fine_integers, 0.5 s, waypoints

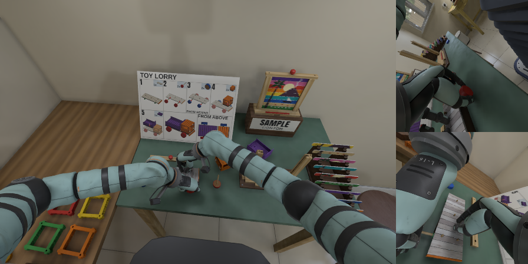R 419 97 38, -20 6 -98, 27 96 0, 0, tips 13 31 104, 14 47 106, 5 37 62. L 350 65 22, 19 1 -98, -5 100 0, 15, tips 14 -20 105, 14 -57 105, 6 -38 53. Base. Head 6 49. Camera 85 9 685, 63 6 -77, 10 -100 0
41909,9746,3808,-4000,-29067,-454,0,1267,3092,10427,1353,4725,10554,528,3663,6219,35012,6477,2223,-776,29513,54,1454,1361,-2027,10459,1354,-5709,10516,565,-3773,5308,0,0,0,989,8486

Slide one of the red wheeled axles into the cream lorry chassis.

41875,9725,3716,-3987,-29066,-432,90,1166,2895,10496,1274,4751,10558,528,3673,6202,37116,6663,2173,-760,29583,51,45,1385,-3377,10133,1505,-4335,10123,565,-3775,5300,3,6,1,1012,8492
